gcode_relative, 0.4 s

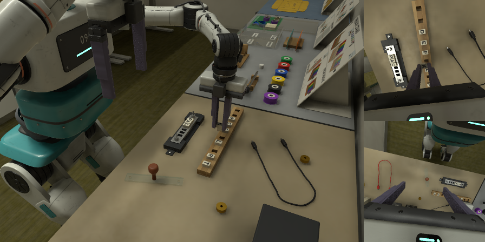R 347 -137 329, 0 0 -100, 0 100 0, 128. L 506 115 74, 0 0 -100, 100 -7 0, 21. Base. Camera 661 -628 613, -29 77 -57, 94 35 0

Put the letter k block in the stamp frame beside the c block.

T2 G91 G1 X-48.0 Y-0.3 Z3.1 A0.0 B0.0 C0.0 S17.2
